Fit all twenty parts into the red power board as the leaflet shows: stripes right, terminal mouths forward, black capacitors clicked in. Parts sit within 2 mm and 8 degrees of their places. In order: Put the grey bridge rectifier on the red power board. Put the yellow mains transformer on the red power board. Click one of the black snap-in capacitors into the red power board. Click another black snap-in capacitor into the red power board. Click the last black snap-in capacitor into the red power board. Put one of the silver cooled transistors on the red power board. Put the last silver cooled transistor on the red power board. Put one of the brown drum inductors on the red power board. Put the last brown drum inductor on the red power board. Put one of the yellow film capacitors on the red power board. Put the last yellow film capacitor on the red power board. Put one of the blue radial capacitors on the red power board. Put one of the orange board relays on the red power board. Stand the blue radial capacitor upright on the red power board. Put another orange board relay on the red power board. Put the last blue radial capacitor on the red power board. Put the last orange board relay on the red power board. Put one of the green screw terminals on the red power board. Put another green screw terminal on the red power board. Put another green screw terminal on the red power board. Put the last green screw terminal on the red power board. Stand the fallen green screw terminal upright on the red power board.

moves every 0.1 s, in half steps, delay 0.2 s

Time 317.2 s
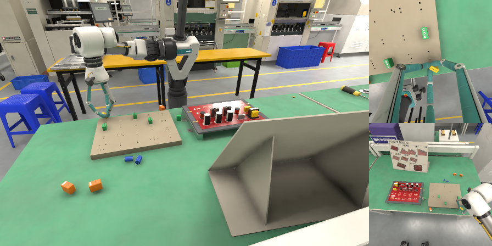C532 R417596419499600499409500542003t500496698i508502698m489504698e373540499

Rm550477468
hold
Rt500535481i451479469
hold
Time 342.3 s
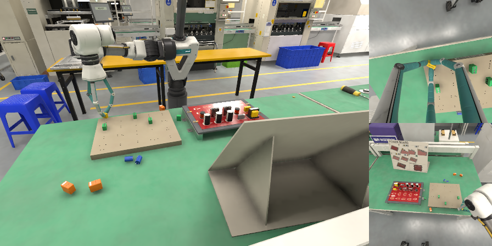C532 R415594420499600501591501458013t500485702i512500699m491508701e372542499

hold
hold
hold
hold
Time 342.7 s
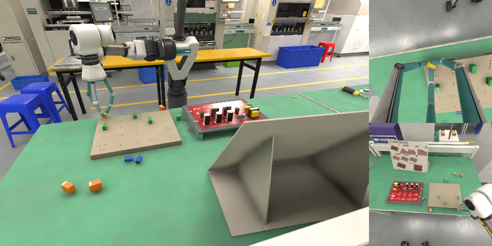C532 R415594420499600501591501458013t500485702i512499699m491508701e372542499

Rt500511496m504493498
Rt500519493i495499498m507489497
Rt500521493m510485496
Rt500521493m513487494
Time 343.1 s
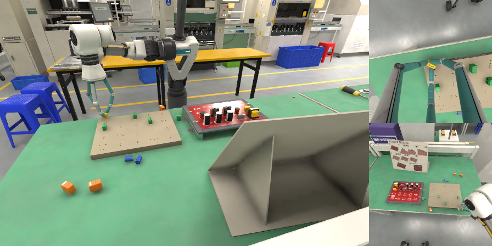C532 R415594420499600501591501458013t500485702i512499699m491508701e372542499

Rm517491493
Rm520496492
hold
hold
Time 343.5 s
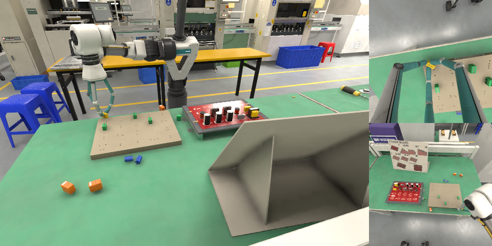C532 R415594420499600501591501458013t500483702i511499699m490499700e372542499

Rt500518495m507509499
Rt500520493m510511498
Rm511511498
Rt500521493m515508497
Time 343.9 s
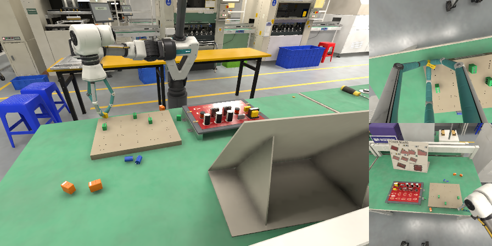C532 R415594420499600501591501458012t500484702i512499699m491499700e372542499

Ri496499498m519504495
Rt500520493m521500494
hold
hold
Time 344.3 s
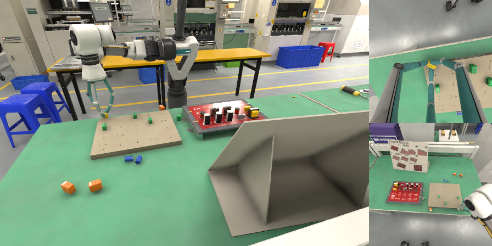C532 R415594420499600500591501458013t500485701i512499699m490509701e372542499

Rt500515496m506490497
Rt500517495m510485495
Rt500519494m513482492
Rm515485492
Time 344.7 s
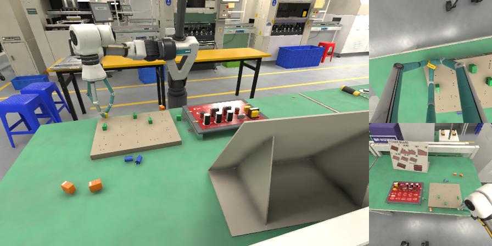C532 R415594420499600501591501458014t500485702i512499698m490508701e372542499

Ri497500498m519492492
Ri496500498m521501493
Rt500513496m506512501
Rt500520493m506513501
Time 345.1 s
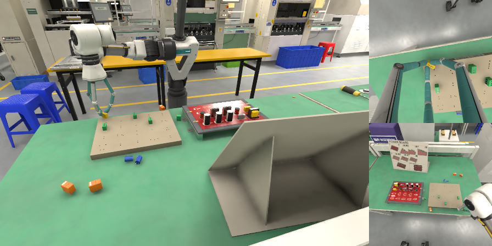C532 R415594420499600501591501458013t500484702i511499698m490495699e372542499

Rm507513501
Ri496500498m512510498
Rt500520493m516507496
Rt500520493m520504494
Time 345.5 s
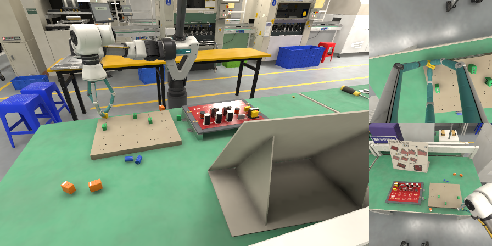C532 R415594420499600501591501458013t500485702i511499697m489505701e372542499

hold
Rt500515496m508490496
Rt500517495m511485494
Rt500519494i496500498m513482493
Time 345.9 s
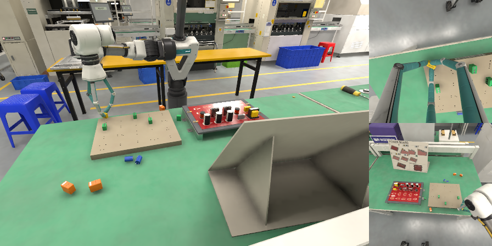C532 R415594420499600501591501458013t500485701i511499696m490509701e372542499

Rm515485492
Rm518491492
Rm521500493
hold
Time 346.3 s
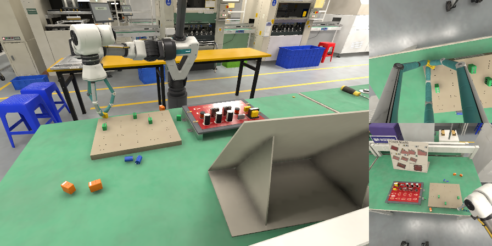C532 R415594420499600501591501458012t500484702i510499695m489496700e372542499

hold
Rt500513496m506510500
R513496501i498500500m505509501
R505496504t500504499i499500500m502503500
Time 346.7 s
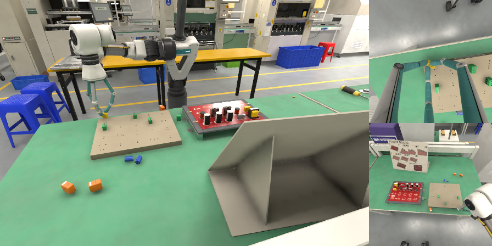C532 R415594420499600501591501458011t500484702i510499694m491496699e372542499

R499498508t500500499i501501500m501497499
R491500509t500499500i502501500m501496498
R488500511499502498500t500499500i503502501m501497499
R490500510500514500500t500498500i503502501m500499499
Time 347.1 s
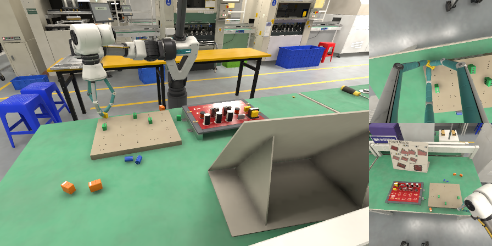C532 R415594420500600500591500458013t500483702i509499694m488500701e372542499

R496502508500530500500t500494499i506504501m496504499
R502504506500542500500t500492498i513510503m489512499
R505504506500550500500t500489498i517514503m487515500
R505502506500554500500t500489498i517514503m487513500
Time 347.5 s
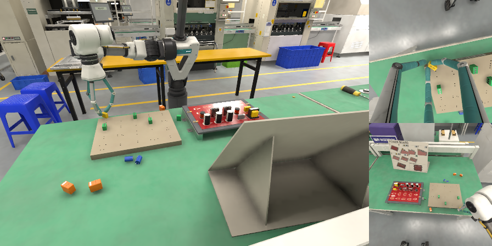C532 R414594422500600500588500453018t500480702i513502695m487499699e371543501

R505502506500554500500i510509502m492508501
R505502506500548500500t500497500i504504501e500496500
R504500505500538500500i499501500m499502500
R504498505500524500500i497499500
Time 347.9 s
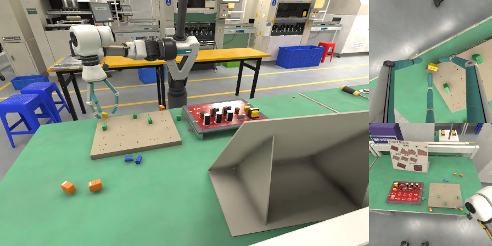C532 R414595422500600500571500430055t500467699i532517699m472515699e370544501

Ri496498500
hold
hold
hold
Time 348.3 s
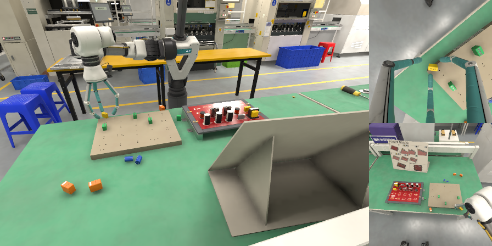C532 R414595423500600500558500419055t500466700i530517699m471516699e370543502

Rt500491500i508505500m512493500
hold
hold
hold
hold
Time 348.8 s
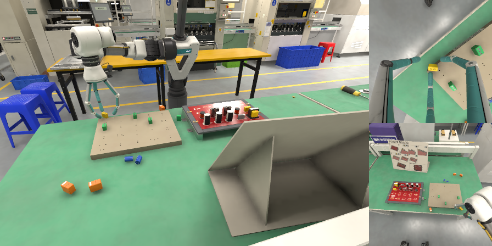C532 R414595423500600500558500419056t500459700i534520699m480511699e370543502

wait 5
R500496507
R500496510
R502496513
R505496514
R508496514
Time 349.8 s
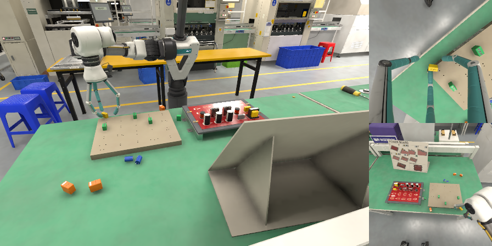C532 R414595423500600500558500419057t500458700i537521699m483510699e370543502

R509496513
R509498513m504499499
R509498513m508498498
R511498515m513496497
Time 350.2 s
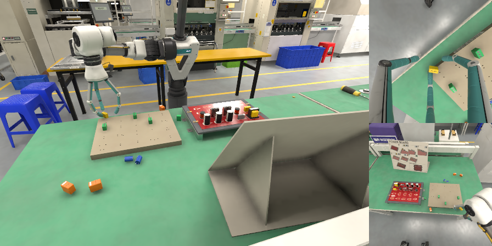C532 R415595425500600500558500419059t500458700i537521699m479511700e369544503

R512496513m519494496
R513496515m524492494
R513496515m526492493
Rm527493493
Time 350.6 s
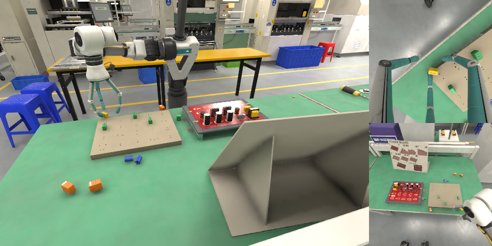C532 R415596426500600500558500418062t500458700i537521699m475513701e369544503

hold
hold
hold
hold
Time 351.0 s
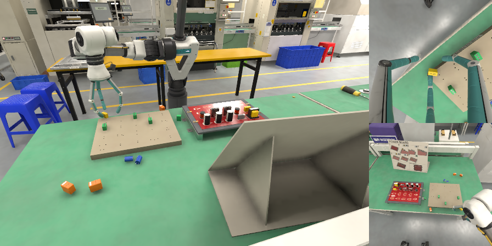C532 R416595426500600500557500418064t500458700i537521699m473515702e369544503

hold
hold
hold
hold
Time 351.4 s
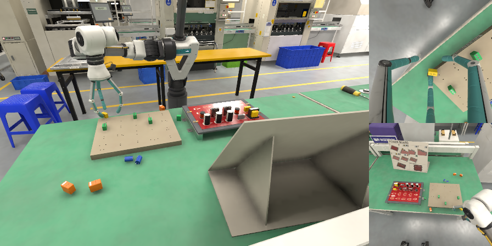C532 R416595426500600500557500418065t500458700i537521699m473516703e369544503

R502496499
R496496491
R490496483
R487490479
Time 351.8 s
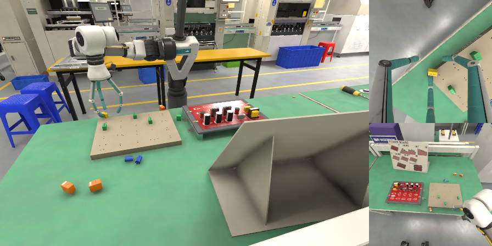C532 R416595426500600500557500418064t500458700i537521699m474516702e369544503

R491472484m522493493
R497456492499494498500m520494493
R502452499497470500500
R502460503498440501500
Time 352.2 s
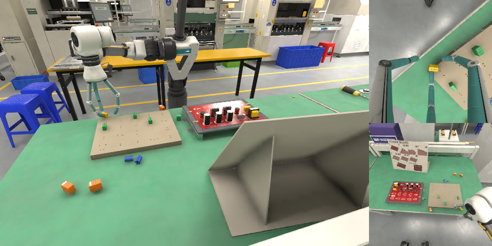C532 R414595423500600500558500418055t500458700i537521699m488512700e370543502

R503474500498414501500e506492491
R502486499501398502500e505494494
R502492499500386500500e507494492
R502496499500380500500
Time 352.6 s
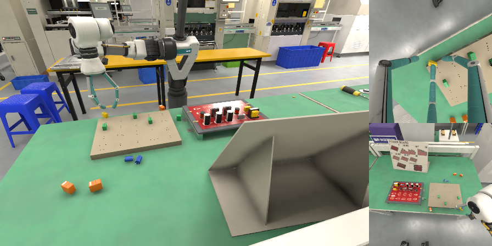C532 R414588422500600500577500436048t500458700i537521699m504506694e371542501

R503498500500372500500
R504498499500368500500
R504498499498364501500
R504496499498364501500e502500496
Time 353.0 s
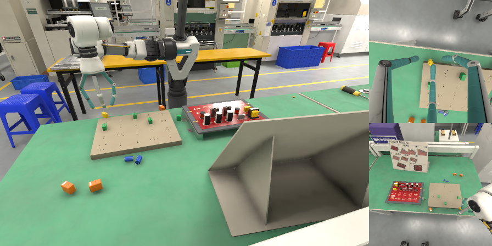C532 R414588422500600500600500495048t500458700i537521699m504506694e371541500

R503496500498364501500
R503496500500364500500
R504496499500366500500
R504498499500368500500e506502491
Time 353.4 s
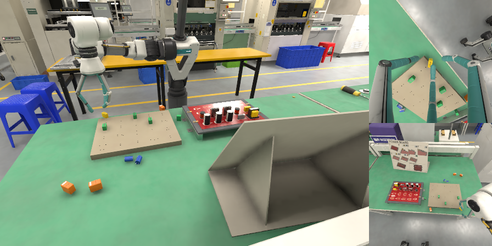C532 R415588422500600500576500565048t500458700i537521699m504506694e372542500

R503496500498374501500
R503496500498380501500
R503498500498390501500
R503502500500402500500e502500496
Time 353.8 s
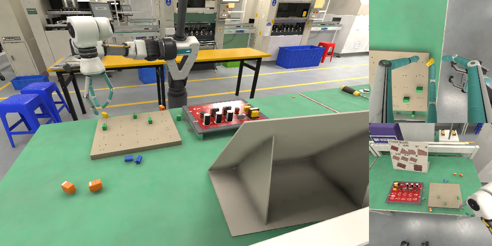C532 R415588421500600500513500599048t500458700i537521699m504506694e372542499

R503500500500432500500
R501498502500462500500
hold
hold
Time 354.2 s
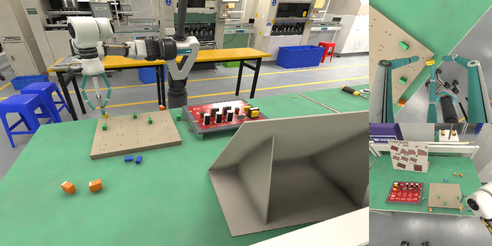C532 R415588421500600500458500591048t500458700i537521699m504506694e372542499

hold
hold
Rt500516501i485491501m483504504
Rt500522498i485491500m478505505
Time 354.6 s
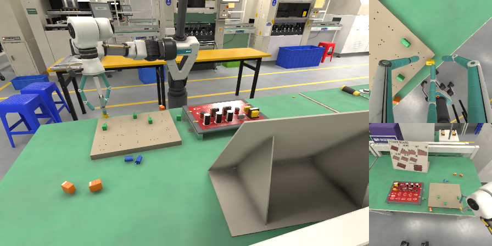C532 R415588421500600500452500588048t500458700i537521699m504506694e372542499

Rt500527494m479505505
Rt500526492m489503502
Rt500526490m495502501
Rt500525489
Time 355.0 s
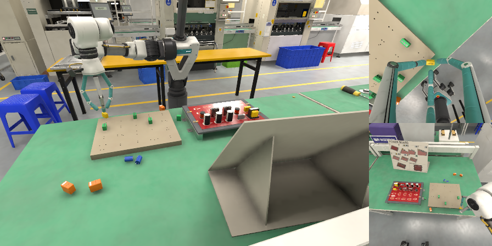C532 R415588421500600500453500588029t500484696i522513699m482511699e372542499

Rt500523487
Rt500522485
Rt500521484
Rt500518487
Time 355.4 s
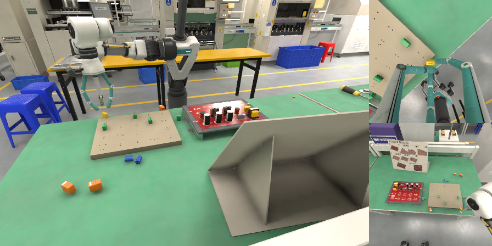C532 R415588421500600500453500588031t500517681i522513699m479512699e372542499

Rt500515489
Rt500514491
Rt500513490
Rt500511492
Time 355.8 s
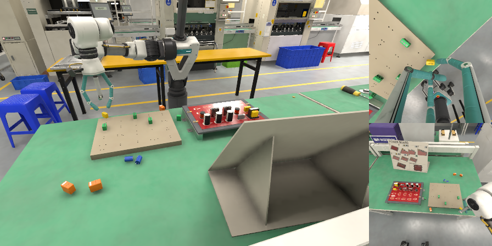C532 R415588421500600500453500588047t500540664i522513699m479512699e372542499

R501504502
R498516501
R496530501
R496540501
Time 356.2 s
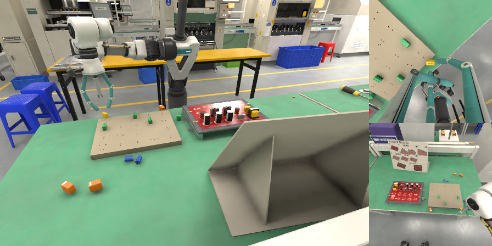C532 R415589421500600500453500588055t500553654i522513699m479512699e372542499

R498542501
R501540502
R502534503
R502526503
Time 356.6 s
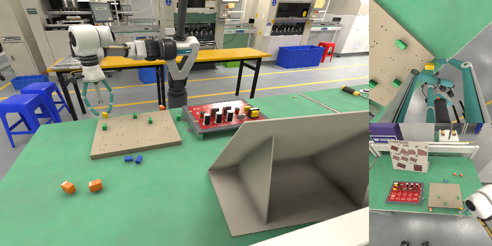C532 R414595420500600500453500588055t500553654i522513699m479512699e371544500

R501518502498500501500
R501510502
R501506502
hold
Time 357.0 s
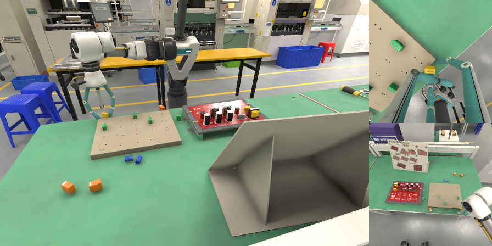C532 R414600420500600500453500588055t500553654i522513699m479512699e371546500

hold
hold
hold
Ri482490497m520488495
Ri477487492m522487492
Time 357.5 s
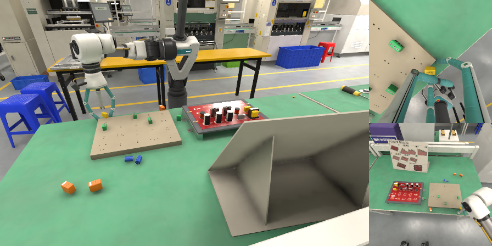C532 R414601420499600500453500588055t500553654i522513699m479512699e371546500

Ri478487491m522487491
Ri479488489m521488489
Ri479489489m522488489
Ri478489488m522490489
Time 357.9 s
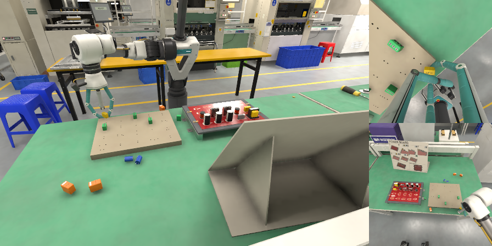C532 R414602421499600500453500588031t500553654i505502694m493503695e371546500

Ri478491488m522491489
Ri478491488
Ri479490488m522492489
Ri480491489
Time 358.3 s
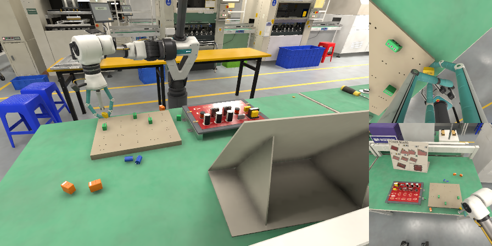C532 R414602421499600500453500588028t500553654i502499693m495500695e370547501

Ri481491489
Ri481492489
Ri480491489
Ri481492489
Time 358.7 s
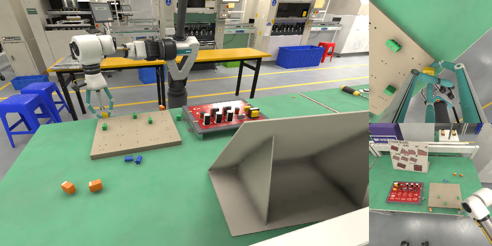C532 R414602421499600500453500588028t500553654i502499693m495500695e370547501

Ri482492489
Ri481492489
Ri480491489
Ri480491488
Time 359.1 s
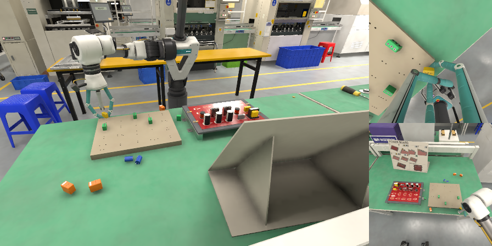C532 R414602421499600500453500588028t500553654i502499693m495500695e370547501

Ri481492489
R507484500i478491488
R506482498
R506478498
